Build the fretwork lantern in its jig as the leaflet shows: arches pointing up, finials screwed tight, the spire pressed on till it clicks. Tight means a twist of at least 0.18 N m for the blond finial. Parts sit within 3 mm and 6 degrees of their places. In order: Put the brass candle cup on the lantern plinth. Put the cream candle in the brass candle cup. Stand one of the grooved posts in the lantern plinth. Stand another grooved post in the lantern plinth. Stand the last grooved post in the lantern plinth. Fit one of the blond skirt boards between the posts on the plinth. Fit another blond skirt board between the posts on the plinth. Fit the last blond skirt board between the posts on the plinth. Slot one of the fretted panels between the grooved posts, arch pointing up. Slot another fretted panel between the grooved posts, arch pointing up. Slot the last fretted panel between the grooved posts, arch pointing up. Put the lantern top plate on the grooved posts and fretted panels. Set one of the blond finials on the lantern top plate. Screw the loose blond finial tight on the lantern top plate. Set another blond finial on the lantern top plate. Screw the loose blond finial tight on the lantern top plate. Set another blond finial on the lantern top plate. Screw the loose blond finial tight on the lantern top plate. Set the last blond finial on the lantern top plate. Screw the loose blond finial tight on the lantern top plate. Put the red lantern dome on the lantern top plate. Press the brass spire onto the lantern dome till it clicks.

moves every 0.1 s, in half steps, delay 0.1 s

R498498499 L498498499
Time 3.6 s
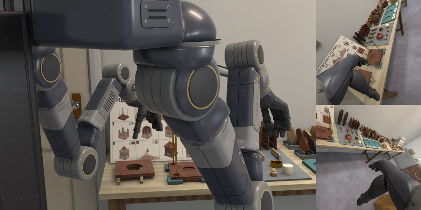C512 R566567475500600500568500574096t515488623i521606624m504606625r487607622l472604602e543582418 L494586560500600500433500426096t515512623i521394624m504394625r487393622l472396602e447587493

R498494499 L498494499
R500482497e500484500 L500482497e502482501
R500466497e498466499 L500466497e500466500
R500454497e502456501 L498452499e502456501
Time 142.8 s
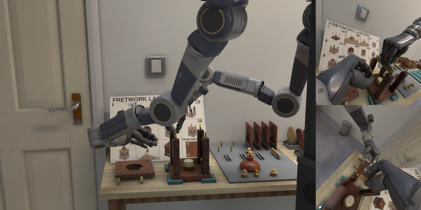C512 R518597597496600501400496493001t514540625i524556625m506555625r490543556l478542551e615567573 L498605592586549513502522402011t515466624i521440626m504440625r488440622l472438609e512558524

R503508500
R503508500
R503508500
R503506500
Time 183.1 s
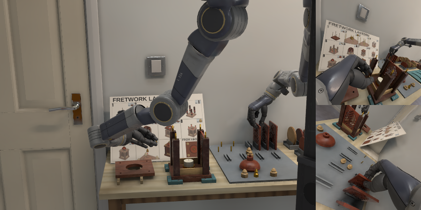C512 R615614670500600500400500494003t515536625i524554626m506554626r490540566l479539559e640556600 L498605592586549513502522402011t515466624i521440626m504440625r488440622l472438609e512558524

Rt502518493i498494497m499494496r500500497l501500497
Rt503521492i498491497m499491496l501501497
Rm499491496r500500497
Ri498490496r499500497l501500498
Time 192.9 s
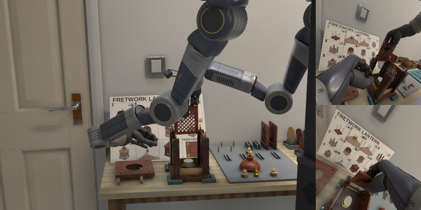C512 R529587618490600501495499600001t514534625i523550624m505550623r490544555l478541551e609564574 L498605592586549513502522402011t515466624i521440626m504440625r488440622l472438609e512558524

R504524501496498502500t504517494i498494497
R503530503t504517495m499495497
R502536501t504516495
R500538500501500496500
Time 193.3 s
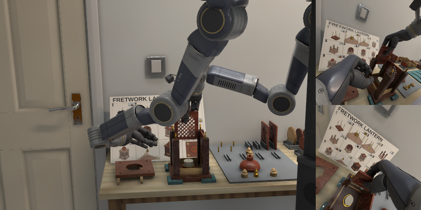C512 R529593618489599498494501600001t515534625i522551624m506550623r490544555l478541551e611565573 L498605592586549513502522402011t515466624i521440626m504440625r488440622l472438609e512558524

R500540500502502491500
R500538500502502488500
R500538500503500487500t504516495i499494498
R500534503503500487500
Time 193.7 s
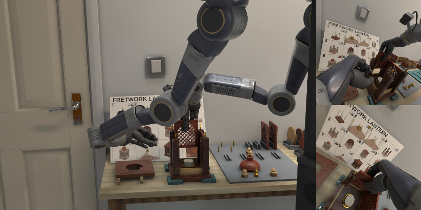C512 R529602618497600499494501600001t515534625i522550623m505550623r490543556l478541551e608564574 L498605592586549513502522402011t515466624i521440626m504440625r488440622l472438609e512558524

R502528501502502488500
R500514500
R501504498
R503500500500500500500
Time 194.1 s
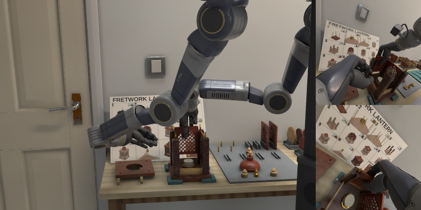C512 R529607618503600500495500600001t515534625i522550624m505550623r490543556l478541551e606563574 L498605592586549513502522402011t515466624i521440626m504440625r488440622l472438609e512558524

hold
hold
R503504500
R503508500t503515496i499494497m500494497
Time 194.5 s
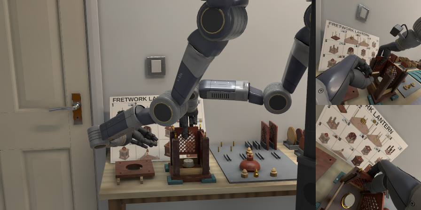C512 R529608618503600500495500600001t515534625i522550624m505550623r490543556l478541551e606563574 L498605592586549513502522402011t515466624i521440626m504440625r488440622l472438609e512558524

R502510501498500499500
R502510501
R503510500
R503510500
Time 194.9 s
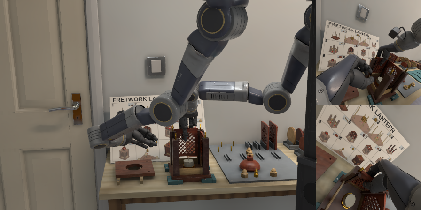C512 R529610618504600499495501600001t515534625i522550623m506550623r490543556l478541551e606563574 L498605592586549513502522402011t515466624i521440626m504440625r488440622l472438609e512558524

R500510500 L503498500
R500508500
hold
R503498500
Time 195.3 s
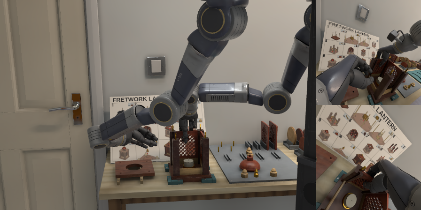C512 R529612618504600499495501600001t515534625i522550623m506550623r490543556l478541551e606563574 L498605592586549513502522402011t515466624i521440626m504440625r488440622l472438609e512558524

hold
hold
hold
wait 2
Rt502512496i499496498m500495497
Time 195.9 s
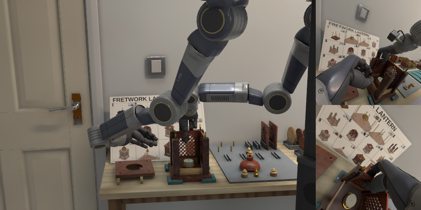C512 R529611618504600499495501600002t515533625i522551623m506550623r490543556l478541551e606563574 L498605592586549513502522402011t515466624i521440626m504440625r488440622l472438609e512558524

Rt501504499i500499499m500498499
Rt500499500i500501500m500501500
Rt500498500i500502500m500502500
Rt500497500i500503500m500504500
R503500500t500496499i500504500m500505500
Ri501508501m500508501r500498504l501499504
Rt500500499i501508502m500507502r500499503l500499503
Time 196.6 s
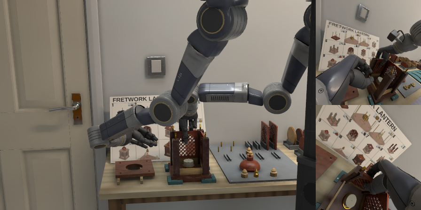C512 R529612619504600499495501600011t515529625i522554623m506555623r490543556l478541551e606563574 L498605592586549513502522402011t515466624i521440626m504440625r488440622l472438609e512558524

Rm500506502r500498507l501498506
Rt500502500i500503501r500500504l500500503
Ri500502500r500500504l500500503
Rt500501500r500500503l500500502
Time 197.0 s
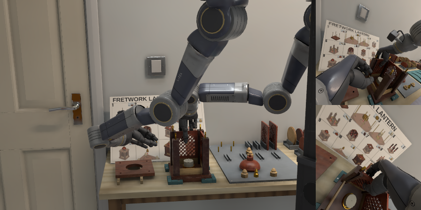C512 R529611619504600500495501600017t515530625i523562625m506562625r490542562l478540557e606563574 L498605592586549513502522402011t515466624i521440626m504440625r488440622l472438609e512558524

R503496500r500500503
R504474498r500500504
R504448498r500499504l501500501
R504428498r500499502
